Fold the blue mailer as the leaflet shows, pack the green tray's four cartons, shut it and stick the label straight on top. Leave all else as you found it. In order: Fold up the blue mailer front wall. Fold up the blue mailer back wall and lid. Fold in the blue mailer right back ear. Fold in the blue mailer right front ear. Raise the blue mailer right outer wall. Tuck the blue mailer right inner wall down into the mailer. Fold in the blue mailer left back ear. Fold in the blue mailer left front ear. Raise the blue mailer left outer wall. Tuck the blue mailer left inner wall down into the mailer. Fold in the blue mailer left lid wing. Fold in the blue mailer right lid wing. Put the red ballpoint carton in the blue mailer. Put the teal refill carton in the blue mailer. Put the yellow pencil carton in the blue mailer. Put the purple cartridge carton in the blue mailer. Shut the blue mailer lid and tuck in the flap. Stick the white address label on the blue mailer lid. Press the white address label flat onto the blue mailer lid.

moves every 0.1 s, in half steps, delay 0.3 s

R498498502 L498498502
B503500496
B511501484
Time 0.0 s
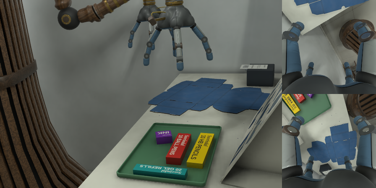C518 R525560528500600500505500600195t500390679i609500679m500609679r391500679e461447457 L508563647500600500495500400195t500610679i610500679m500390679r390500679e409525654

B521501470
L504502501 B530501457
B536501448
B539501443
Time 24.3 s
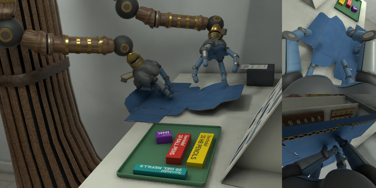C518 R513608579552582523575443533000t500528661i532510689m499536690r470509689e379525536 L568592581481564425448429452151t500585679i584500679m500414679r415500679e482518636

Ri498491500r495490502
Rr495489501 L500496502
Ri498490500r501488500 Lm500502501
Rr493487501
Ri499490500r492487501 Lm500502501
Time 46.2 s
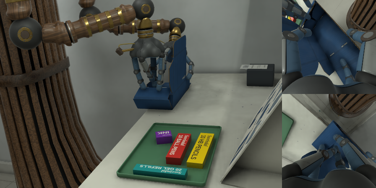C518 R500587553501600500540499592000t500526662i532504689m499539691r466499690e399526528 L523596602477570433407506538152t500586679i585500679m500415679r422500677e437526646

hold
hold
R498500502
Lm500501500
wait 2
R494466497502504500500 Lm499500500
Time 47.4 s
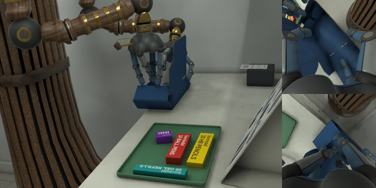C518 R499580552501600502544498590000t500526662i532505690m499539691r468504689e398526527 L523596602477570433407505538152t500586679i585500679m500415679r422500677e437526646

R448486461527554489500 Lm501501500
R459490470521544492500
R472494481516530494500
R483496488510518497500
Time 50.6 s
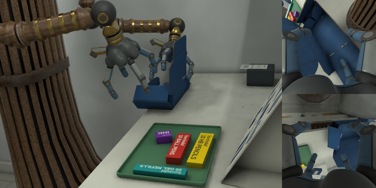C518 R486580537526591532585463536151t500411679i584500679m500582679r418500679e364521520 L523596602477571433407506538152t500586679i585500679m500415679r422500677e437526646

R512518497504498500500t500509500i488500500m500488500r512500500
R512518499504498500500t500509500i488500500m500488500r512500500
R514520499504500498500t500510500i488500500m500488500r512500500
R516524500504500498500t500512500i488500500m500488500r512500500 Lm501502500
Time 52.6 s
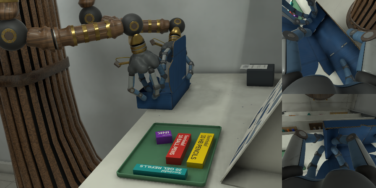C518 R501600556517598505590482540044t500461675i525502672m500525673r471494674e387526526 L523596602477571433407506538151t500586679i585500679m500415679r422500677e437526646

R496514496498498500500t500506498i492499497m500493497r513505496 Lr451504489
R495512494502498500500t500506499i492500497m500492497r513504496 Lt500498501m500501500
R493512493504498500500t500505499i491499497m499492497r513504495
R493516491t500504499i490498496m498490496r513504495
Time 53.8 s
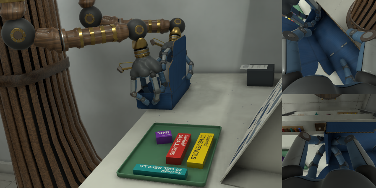C518 R501605554514599495591489540024t500474672i519504672m503518671r480496673e393526527 L523596602477571433408506538151t500586679i585500679m500415678r422500677e437526646

R496524504475504513500t500504498r516505491 Lm500501501
Rt500507498i487498494m498486493r518506492
Rt500508497i486499493m498485492r519507491 Lt500499500
R496512500498500502500t500509496i485499492m498484491r520507489
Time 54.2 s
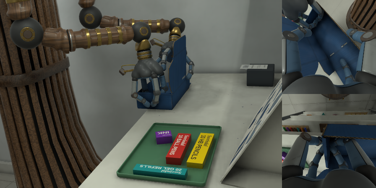C518 R501609554507598479592501539015t500477671i512501668m502512669r484494670e399526530 L523596602477571433408506538152t500586679i585500679m500415678r422500677e437526646

Ri485499491 Lt500499499
Rr521507487
hold
R494512501502502500500
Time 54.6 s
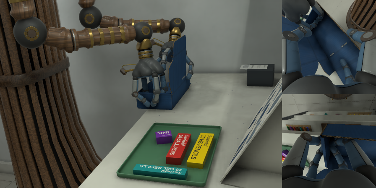C518 R501609554506597477592503539014t500478672i512501669m502512670r485493672e402526531 L523596602477571433408506538152t500586679i585500679m500415679r422500677e437526646

R494510499506500499500 Lm501500500
R494506499508500499500i485499490 Lt500498501
R492504499510500497500i486499491r519504488
R492500499512500495500t500504498i493499496m499492495r509503495
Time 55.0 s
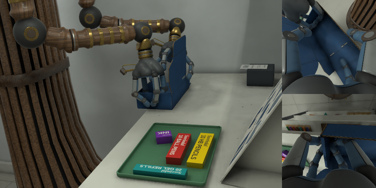C518 R501608554507597478592502539014t500478672i512501670m502512670r485493672e401526531 L523596602477571433407506538152t500587678i585500679m500415679r422500677e437526646

R494492499516498494500t500499500i499500500m500499500r500499500
R496476498516498496500t500498500i501500499m500501499r499500500
R498458498514498501500t500498500i501500499m500501499r498500500
R498440498511500505500t500498500i501500499m500501499r498500500
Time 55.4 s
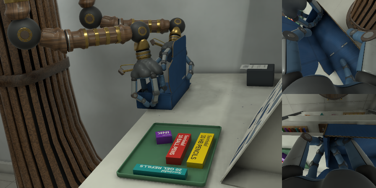C518 R500608554510599487592496540014t500478672i512501670m502512671r485494672e397526529 L523596602477571433408506538152t500587679i585500679m501415679r422500677e437526646

R500424498507500511500t500497500i502500500m500502500r497500500
R498436484505500514500t500492503i513499504m499515504r487503503
R490468465506500516500t500490505i517499506m499518506r484505505 Lm499500500
R488500465503500512500t500492505i517499506m499517506r485505505
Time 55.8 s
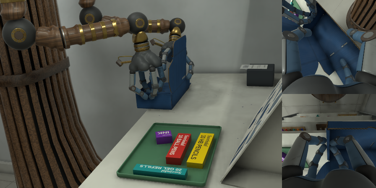C518 R500598554509600496591493540020t500475672i515501670m502515671r483493672e393526528 L523596602477570433408506538152t500586679i585500679m500415679r422500677e437526646

R494518483501500506500t500495503i511499504m499511504r491504504 Lt500497500
R498526496i507500502r495502502
R500522502t500498501i504500502r497501501
R498522500i504501503m500505503
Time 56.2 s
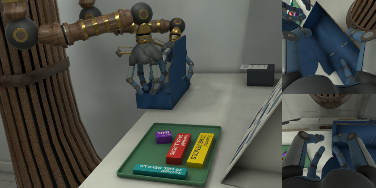C518 R498592548501600500592499540048t500465677i532500677m501533677r466498677e396526528 L523596602477571433408506538152t500586679i585500679m500415679r422500677e437526646

Rt500498501i507501504m500508504r498501501
R496502496498498498500t500498500i509502504m500510504r497501500
R494474499495496492500t500499500i510502505r499500500 Lm501501500
R494458505497486490500t500494500i515501504m500515503r494500500 Lt500499500
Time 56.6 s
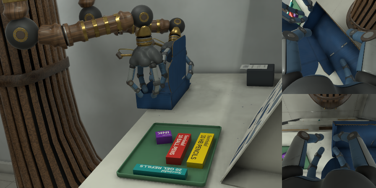C518 R498594549501600501592499540051t500463679i533499676m500533676r463500678e396526528 L522596603477571433408506538151t500586679i585500679m499415679r422500677e437526646

R491460509501474490500t500494500i507500500m500506500 Lr451503489
R489470509503466490500t500495500i502499498m500502499r495500500 Lt500498501
R489476507505464489500t500496500m500499499r496500500e472498483
R493480507505466491500t500495500i503499499m500503499r495500500
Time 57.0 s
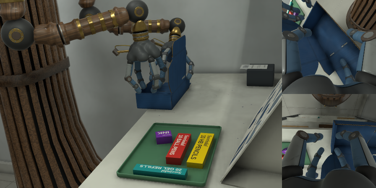C518 R497588549506600500588494547068t500458679i546501681m500546680r459500679e392526527 L523596602477571433408506538152t500586679i585500679m500415679r422500677e437526646

R493484507503470492500t500495500i504500500m500504500r495500500 Lt500498500
R494488505503476494500t500496500i505500500m500505500r495500500
R496492504502484496500t500492500i509500500m500509500r491500500
R498496502t500488500i513500500m500513500r487500500 Lm500499500
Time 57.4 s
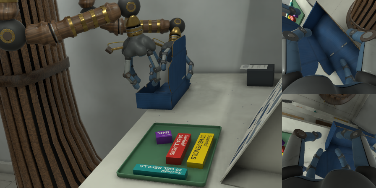C518 R496583551513599506572486568076t500452679i547500679m500547679r453500679e387526524 L523596602477571433408506538151t500586679i585500679m500415679r422500677e437526646

R498498500500498500500t500488500i513500500m500513500r487500500 Lr452503489
R500500500
hold
Lm500501500
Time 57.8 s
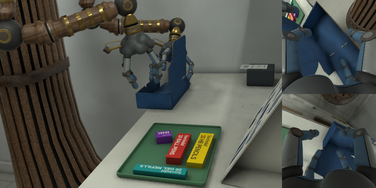C518 R495581551515599508564484575098t500441679i559500679m500559679r441500679e384525523 L523596602477571433408506538152t500586679i585500679m500415679r422500677e437526646

Rt500506502i499500502m500499501r501500502
Rt500529505i491502506m500490506r509501506
Rt500556500i478504510m500485510r522502510
Rt500573485i471505508m499474508r529503508 Lt500499499
Rt500561476i477503504m499475504r522502504
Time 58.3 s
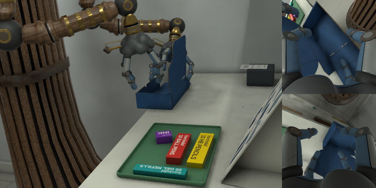C518 R495581551515599509564484575108t500437679i565500679m500564679r436500679e384525523 L523596602477571433408506538152t500586679i585500679m500415679r422500677e437526646

Ri487502500
Rt500514490i492501499r507501500
Rt500506495m500495499r505501499
Ri497500500 Lt500498501r452503490
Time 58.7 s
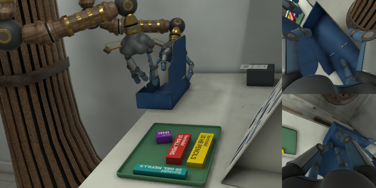C518 R495581551515599509564484575008t500514670i540505690m499543690r460503690e384525523 L523596602477571433408506538152t500586678i585500679m500415679r422500677e437526646

R518508518500486504500t500502498
R545520544497462508500m500498500
R554540551501454506500t500501499
R542562540512464501500
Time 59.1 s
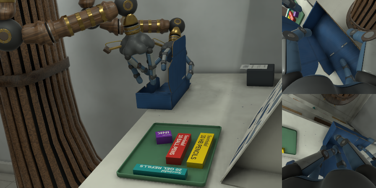C518 R495581551515599509564484575000t500527661i533506690m499535690r468504689e384525523 L523596602477571433407506537152t500586678i585500679m500415679r422500677e437526646

R522582520523478494500t500501499m500496499 Lt500499500
R509590507529488489500
R498578498525494489500
R498556496515500492500t500501499 Lt500496500i499500500m500502501r453503490
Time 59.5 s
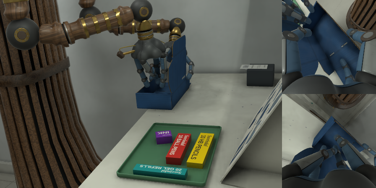C518 R503588559508599513544485588000t500527661i532506690m499536690r468504689e397526527 L523596603477571433407505538152t500586679i585500679m500415679r422500677e437526646

R500536500 L497514510498500504500t500502500i504500500m500496500r448503487
R498524500 L507500525506498503500t500506500i506500500m500493500r445503486
R494524499t500502499r501500500 L517488545520498498500t500508500m500492500
R494524499502500500500 L522482560535500490500t500504500m500496500
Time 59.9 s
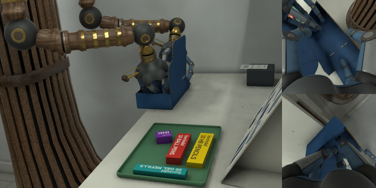C518 R506606562512594531535467588000t500526662i532505690m499535690r468504689e395526526 L523596602477571433407505537151t500586679i585500679m500415679r422500677e437526646

Rt500503497 L511472571538508476500t500500499m500499500r466500487
R494524503500500500500t500503497i499497500r499497501 L496454577530522459500t500498500m500501500r505498503
Rt500503497i498496499 L477448573519538448500t500499500r532497512
Rm500497500r496497501 L464454560510552445500t500501500i502500500m500499500r531498512
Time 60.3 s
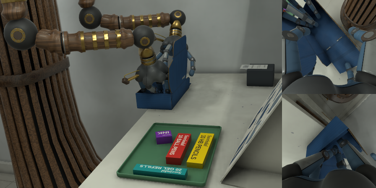C518 R506607561513594532535466587000t500527661i533508690m499536690r470506689e395526526 L526593611480582447408502538166t500593679i590500679m500408679r379503670e437526647

Rt500503497r495497501 L470466543507564451500t500497501i495500501m500506501r519499509
R494524503i497496500m500495499 L489478527506572459500t500503500i502500500m500499500r509500503
Rt500504497i496496499m500496499r495497502 L506488516507570467500t500504500i498500500m500502500r508500501
Rt500504496i496495500m500496499 L511494509505562473500t500497501i491500501m500510501r516500501
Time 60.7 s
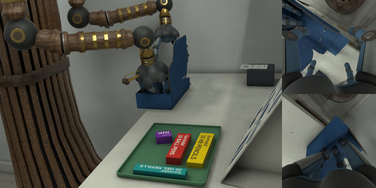C518 R506607561513594532535466587000t500528660i534507690m499536690r471505689e395526526 L524585625498593462421521558163t500591679i591500679m500408679r391501675e419524654

Rt500503497i497495500m500495499r494496502 L509498505504546481500t500499500i503500500m500497500r500500499
Rt500500499 L506498503503530488500t500500499m500494499r497500499
Rt500501499r492496501 L504498502501516494500t500503499
Ri500495500
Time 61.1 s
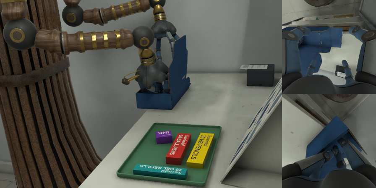C518 R506607561513594532535465587000t500529660i533507689m499537691r471504689e395526526 L523581631507594465469535588164t500594679i590500679m500410679r407500679e415522659

Rt500502499i500495500r491497501
Rt500503497r490497501
Rt500503498
Rt500501499i499494499r489497501
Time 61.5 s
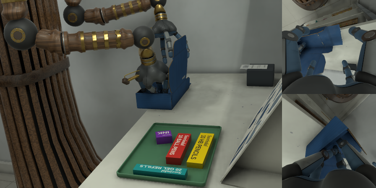C518 R506607562512594532535466587000t500528660i531506690m499537691r472504689e395526526 L524580632507593465491535593167t500593679i593500679m500407679r407500679e416522660

Rt500502498i500494499r488496501
Ri499494499r488496501 L500502500
Ri497494499r487496500
Rr486496500
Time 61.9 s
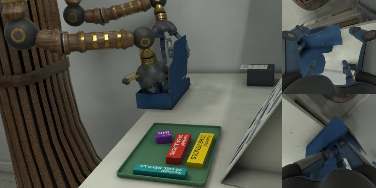C518 R506607562512594533535465587000t500528661i532506690m499537691r472504689e395526526 L524580631507594465490535593167t500594679i593500679m500407679r407500679e416522660

hold
Rr485496501
Rt500503498i497494500r490497502 Lt500498501m500501500
Lt500479507i494499504m500510505r510499505
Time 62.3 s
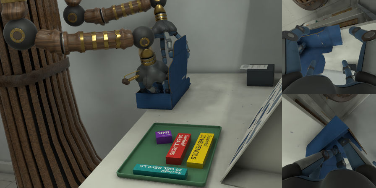C518 R506607562513594532535465587000t500528660i532506689m499537691r469504688e395526526 L524581632507594465490535593167t500594679i593500679m500407679r407500679e416522660

Ri497494500r492496503 Lt500447509i472497510m500533509r533498509
Rt500502498 Lt500420500i452496510m499551509r551497509
Ri499493500r493496503 Lt500409478i454496506m499550506r550497506
Ri500493501 Lt500431471i468497501m499532502r531498502
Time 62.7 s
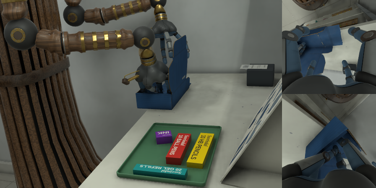C518 R506607562512594533535465587000t500529660i530506689m499537691r466504687e395526526 L524580632507594465490535593159t500587681i592500680m500409680r409500680e416522660

Rt500502498r493496503 Li485499500
Ri501493501 Lt500488491m500507499r507500499
Ri498493500r487496504 Lt500495496i492500499m500504499
Ri495493499r489496503 L504504498500508496500
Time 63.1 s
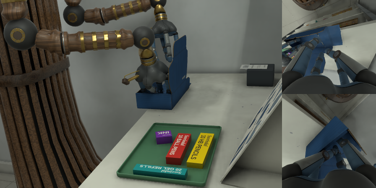C518 R506607562513594533535465587000t500528660i531506689m499537691r468504688e395526526 L524580631507594465490535593003t500484669i544495691m499461691r461497691e416522660

Ri494493498r490496503 L525516491498536484500
Ri502493500r491496502 L547528485495562474500
Ri503493500r490496502 L556532480495572470500t500498498
Ri503493500r490496502 L558534480495574468500
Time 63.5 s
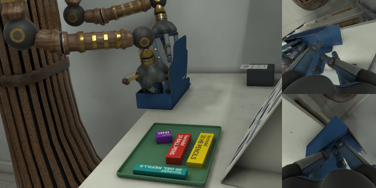C518 R506607562514594532535465587000t500528660i530505690m499537691r470504689e395526526 L524581631507593465493536593000t500473661i534495690m499464690r467497690e416522660

L562544475495570468500t500497497
L561554468497558474500
L546562457500534484500
Ri500493500r488496503 L521558454501510494500t500497498
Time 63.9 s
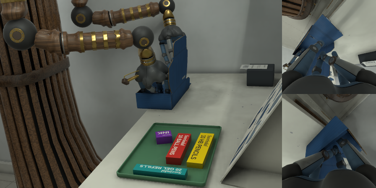C518 R506607562514594532535465587000t500528660i532505689m499537691r470504689e395526526 L535587628506590458546535582000t500474662i533495690m499465690r468497690e427525658

Ri499493500 L478536466502494504500
Rr487496503 L442510482503484512500t500496497
Ri498493500r489496502 L421498492504472518500t500499499
Ri498493500r485496503 L414494489502464522500
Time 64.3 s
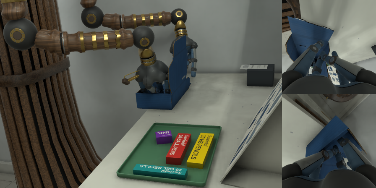C518 R506607562513594532535465587000t500528660i533505689m499537691r471504689e395526526 L545600619504589454571530564000t500474662i533495690m499465690r468497690e439526651

L420498470499466514500
Ri500493500r485496503 L432502449496472502500t500496497r503498499
L453506431495484490500
Rr484496503 L476506422494494483500t500497497r503498499
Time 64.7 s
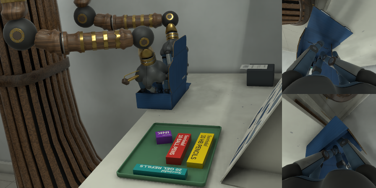C518 R506607562514594532535465587000t500528660i532505689m499537691r470504689e395526526 L530601616502590457554536577000t500474662i533495690m499465690r466498690e427525659

Rr481496503 L503504429494500484500t500499499
Ri500493501 L520502444t500497497
Rr480496503 L522500462r500498500
Ri501493501 L512496485498500498500r499498500
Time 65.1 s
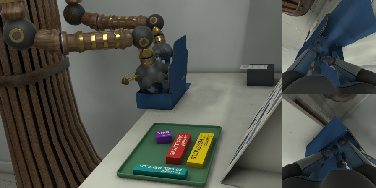C518 R506607562514594532535465587000t500528660i531505689m499537691r470504690e394526526 L520602602513589456544535583000t500473661i532495689m499465690r469497689e414521665

Ri502493501r479496503 L488480521498500500500
Ri505493501r478496503 L471456549500500502500t500497498r498500501
Ri503493501r477496503 L473430551505498508500
Rt500503498 L482420544508492515500t500497497r499501501
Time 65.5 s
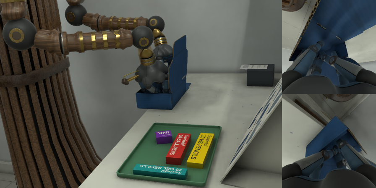C518 R506607562514594532535465587000t500528660i530505690m499537691r470504690e394526526 L523602594515587454546535582000t500473661i532495689m499465690r471495689e417522663

L482442558513480525500t500499499
Rt500502498r480496502 L478474579519468530500t500497497r500501500
Ri505493501 L477500587521462530500
Ri506493501r481496502 L480520580519466526500
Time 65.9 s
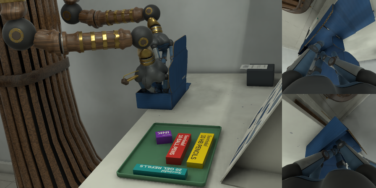C518 R506607562514594532535465587000t500528660i529505689m499537691r469504690e394526526 L518588604512589457541535584000t500473661i532495689m499465690r468495690e411520667

Rr479495501 L491550551514478517500
Ri507492500 L506568521507492507500t500497498
L530562501502504502500
Ri507493500r477495501 L549542485500514498500t500497497
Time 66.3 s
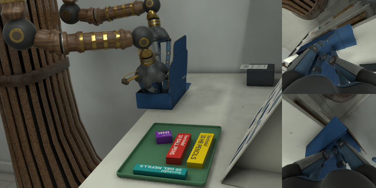C518 R506607562513594532535465587000t500528660i529505689m499537691r470504690e395526526 L513587622503596471512529595000t500473661i532495689m499465690r468496690e410520666

Ri504493500r483495502 L557520464497528494500t500499499
Ri504493501r484495503 L553504446495536490500t500497497
Rt500503497i504493502r486495504 L537498432493532491500
Ri506493502r487495504 L514498422489524495500i497500500
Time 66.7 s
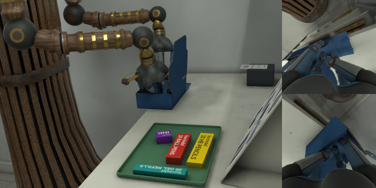C518 R506607562513594532535465587000t500528660i531505688m499537691r465504687e395526526 L518599623500596473513527595000t500473661i533495690m499465690r468496690e417522662

Ri504493502r487495504 L486500423490514503500
Rt500504497i503493502 L467502433491506507500t500497498i496499499r499500500
Rr487495504 L455504452495500511500i497498499
Rt500503497 L453504471499498514500i498497499
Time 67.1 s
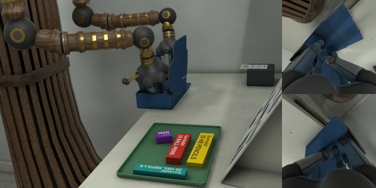C518 R506607562513594532535465587000t500528660i532505688m499537691r465504688e395526526 L526600609497594467536531588000t500473661i534496690m499465690r468496690e427525657

Rt500499500i502493501 L464502484501500512500t500499499i501497500r499499500
Rt500501499i503493501r483495503 L485498495t500498498i503498500
Rt500502498r484495503 L521482510498500498500t500497497i504499501
Rt500502499i504493501r485495503 L546462521497500492500i504500501
